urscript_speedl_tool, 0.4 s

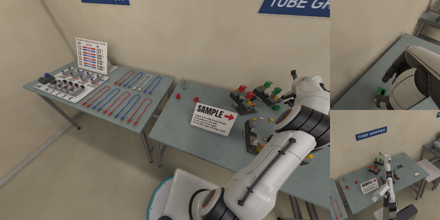R 844 561 559, 3 91 42, 99 3 -14, 20, tips 21 38 176, 21 95 178, 9 62 106, -14 57 94, -30 55 85. Base. Camera 643, 0 76 65, 100 0 0

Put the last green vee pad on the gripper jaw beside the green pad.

speedl(in_tool([-0.003, 0.001, 0.011, 0.00, 0.01, -0.01]), a=5)
rq_move(218)
set_thumb([0.000, 0.000, 0.000])
set_index([0.000, 0.000, 0.000])
set_middle([0.000, 0.000, 0.000])
set_ring([0.000, 0.000, 0.000])
set_little([0.000, 0.000, 0.000])
set_base([0.000, 0.000, 0.000])
